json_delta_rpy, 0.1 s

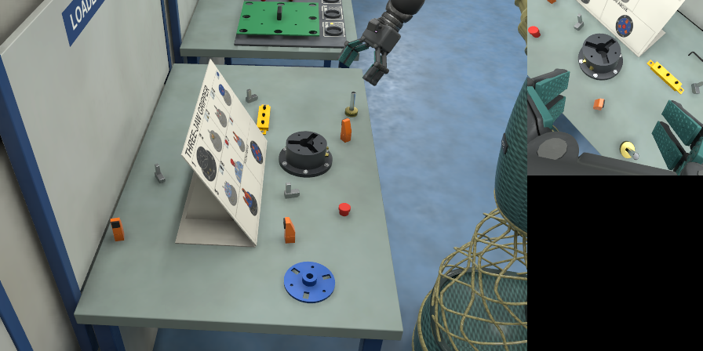R 600 -134 206, 49 40 -78, 63 -78 -1, 112. Base. Camera 571 1237 944, 16 -76 -63, -98 -20 0

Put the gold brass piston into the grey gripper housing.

{"arm": {"position": {"x": 1.7, "y": -18.9, "z": -15.1}, "rotation": {"roll": -2.4, "pitch": 2.6, "yaw": 1.7}}}
